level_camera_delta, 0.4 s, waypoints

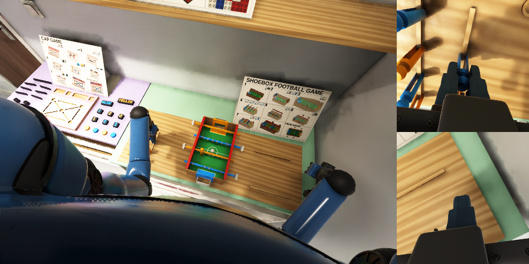R 479 727 211, 28 87 41, 83 -1 -56, 0. L -249 851 424, 0 100 0, 96 0 -27, 17. Base. Camera 923, 0 88 48, 100 0 0

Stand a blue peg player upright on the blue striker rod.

R500500500500500500501 L521455500500513500483 B500500500
